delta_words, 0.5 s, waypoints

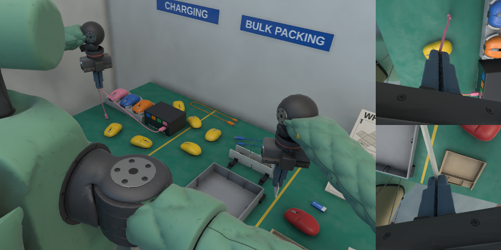R 258 550 578, 0 100 0, 99 0 -15, 1. L -338 556 1111, 0 100 0, 85 0 53, 3. Base. Camera 750, 2 55 83, 100 -4 0

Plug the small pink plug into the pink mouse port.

R close 1 L right 1 down 27 near 18 ccw 9 open 1 B500500500
